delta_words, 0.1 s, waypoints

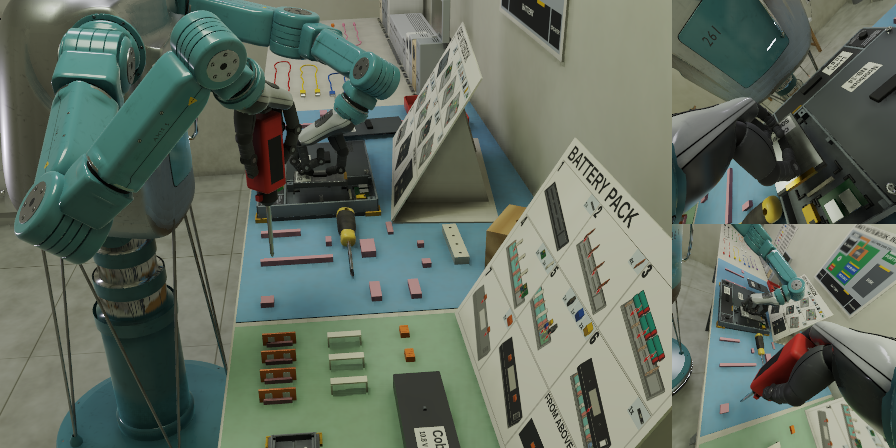R -110 386 973, -3 99 15, 59 -10 80, 35, tips 15 13 124, 21 63 126, 4 64 125. L -56 567 1314, -1 100 0, 100 1 2, 11, tips 17 -29 107, 17 -65 108, 7 -44 63. Base. Camera 624, -2 45 89, 100 5 0

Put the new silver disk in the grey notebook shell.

R up 1 ccw 1 close 16t504544486i499471486m500485493 L down 8 tipaway 0 close 11t501491496i501507497m500500500 B500500500
